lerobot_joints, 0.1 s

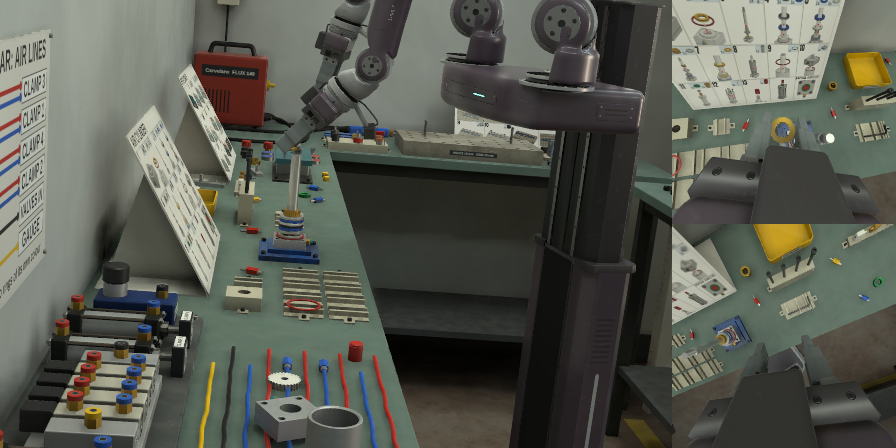R joints 27 -2 39 121 -1 6 1, 336 -329 313, 23 -12 -97, -45 -89 0, 50. L joints -33 31 41 97 6 -32 -2, 471 -64 236, 60 -32 -73, -48 -88 -1, 34. Torso joints 933. Base. Camera 951 1854 543, -29 -93 -22, -96 27 9
{"right_j1.pos": 26.7, "right_j2.pos": -1.6, "right_j3.pos": 39.1, "right_j4.pos": 121.1, "right_j5.pos": -1.4, "right_j6.pos": 6.4, "right_j7.pos": 1.2, "right_grip.pos": 53, "left_j1.pos": -33.0, "left_j2.pos": 30.6, "left_j3.pos": 41.3, "left_j4.pos": 97.0, "left_j5.pos": 6.2, "left_j6.pos": -31.9, "left_j7.pos": -2.2, "left_grip.pos": 36, "t1.pos": 932.7, "forward.pos": 0.0, "left.pos": 0.0, "turn_left.pos": 0.0}

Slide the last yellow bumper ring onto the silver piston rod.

{"right_j1.pos": 26.7, "right_j2.pos": -1.6, "right_j3.pos": 39.1, "right_j4.pos": 121.2, "right_j5.pos": -1.2, "right_j6.pos": 6.4, "right_j7.pos": 1.1, "right_grip.pos": 53, "left_j1.pos": -37.1, "left_j2.pos": 26.7, "left_j3.pos": 39.8, "left_j4.pos": 98.9, "left_j5.pos": 2.6, "left_j6.pos": -28.3, "left_j7.pos": -1.1, "left_grip.pos": 0, "t1.pos": 932.6, "forward.pos": -0.1, "left.pos": -0.2, "turn_left.pos": 0.0}
